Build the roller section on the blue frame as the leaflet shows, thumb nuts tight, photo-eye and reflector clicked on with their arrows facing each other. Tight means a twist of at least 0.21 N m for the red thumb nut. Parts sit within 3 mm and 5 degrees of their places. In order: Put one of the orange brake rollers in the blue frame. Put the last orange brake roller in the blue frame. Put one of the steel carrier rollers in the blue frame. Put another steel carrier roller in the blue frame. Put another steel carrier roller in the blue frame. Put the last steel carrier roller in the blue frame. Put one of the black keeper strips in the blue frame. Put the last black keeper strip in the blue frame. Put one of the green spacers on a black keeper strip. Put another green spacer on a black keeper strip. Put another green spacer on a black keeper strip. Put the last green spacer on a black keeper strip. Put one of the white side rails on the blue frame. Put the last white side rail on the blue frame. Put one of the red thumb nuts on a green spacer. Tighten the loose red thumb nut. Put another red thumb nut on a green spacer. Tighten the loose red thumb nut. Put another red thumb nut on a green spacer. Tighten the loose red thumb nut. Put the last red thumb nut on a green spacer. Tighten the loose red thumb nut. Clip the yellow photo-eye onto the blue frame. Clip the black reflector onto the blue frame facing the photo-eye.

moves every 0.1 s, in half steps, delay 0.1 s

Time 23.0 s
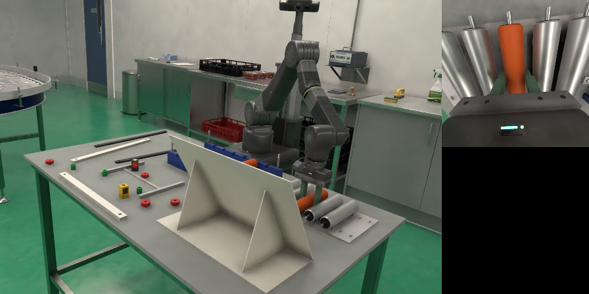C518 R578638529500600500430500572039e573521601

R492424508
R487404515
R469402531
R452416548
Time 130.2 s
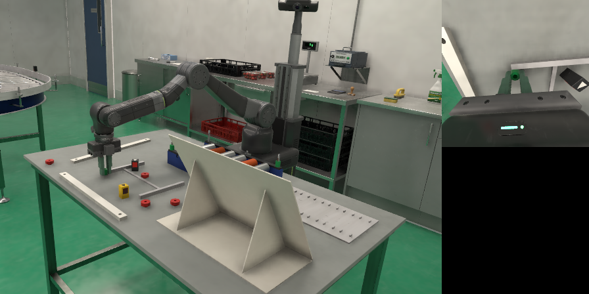C518 R396638576500600500572500570016e473547616

R527414519
R542412532
R556424543
R569438553
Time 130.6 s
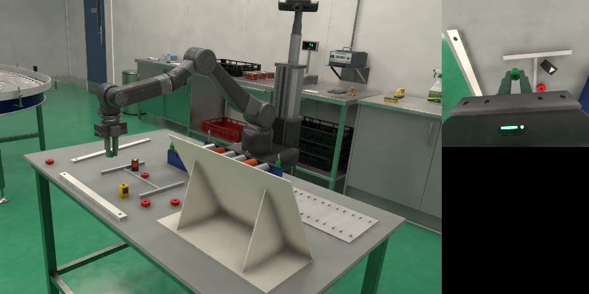C518 R403621581500600500572501570016e480534621

R577452558
R581464562
R583472562
R583478564
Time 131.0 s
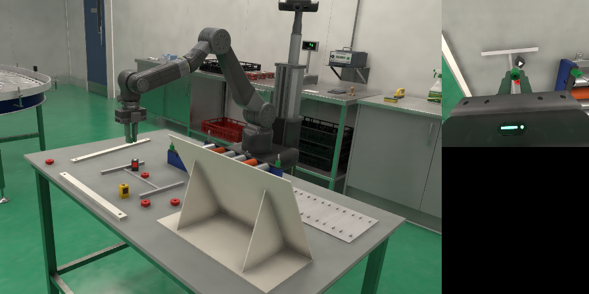C518 R419611594500600499572501570016e493515631

R583484564
R583486566
R585488566
R585488566
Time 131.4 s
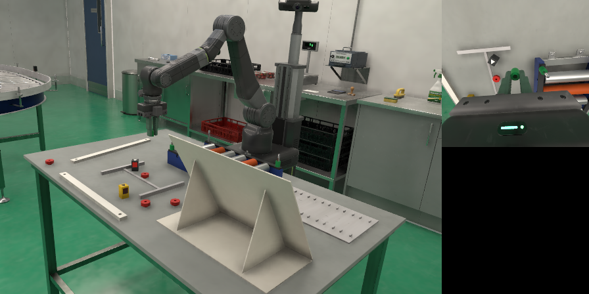C518 R435608606500600499572501570016e507502642

R585486564
R583486564
R583488564
R585488566
